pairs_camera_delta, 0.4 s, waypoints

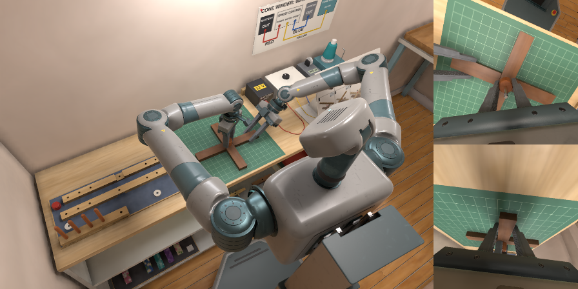R 154 -43 1392, -59 69 42, 46 71 -53, 39. L 53 -12 1345, -3 61 79, -51 68 -53, 34. Base. Camera 1101, 3 -60 -80

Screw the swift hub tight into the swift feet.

R: position x=+0 y=+0 z=+0 rotation rx=+0.1 ry=-0.1 rz=-0.2 grip=-7 | L: position x=+1 y=+0 z=+0 rotation rx=-1.3 ry=+31.7 rz=+41.7 grip=-2 | base forward=+0 left=+0 turn_left=+0.0
